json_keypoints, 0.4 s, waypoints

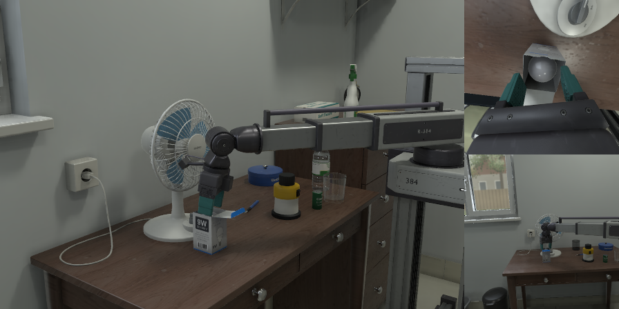R 617 -433 884, 5 -15 -99, -95 -31 0, 63. Camera 1605 379 1331, -78 -58 -23, -60 80 0
{"arm": {"points": [611.5, -415.1, 1002.7, 656.9, -420.2, 884.2, 578.0, -446.3, 884.2]}}

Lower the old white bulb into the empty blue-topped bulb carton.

{"arm": {"points": [611.5, -415.1, 1030.2, 657.0, -420.3, 911.8, 578.1, -446.4, 911.8]}}
